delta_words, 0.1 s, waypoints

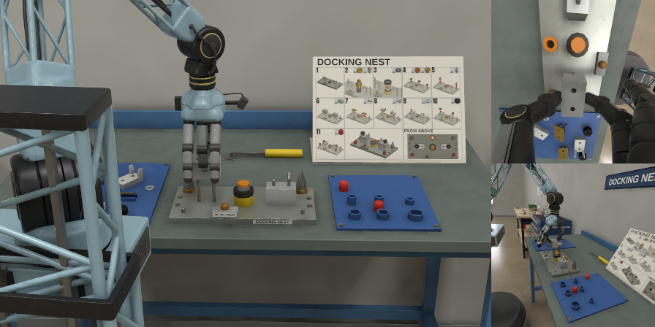R -103 627 1472, 0 100 -1, -4 -1 -100, 33, tips 0 -29 175, 30 94 176, 0 27 177, -30 94 176. Base. Camera 750, 0 40 92, 100 1 0

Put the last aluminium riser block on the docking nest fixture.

R down 2 tipaway 0 close 14t500530487i500500500m500455477r500500500 B500500500
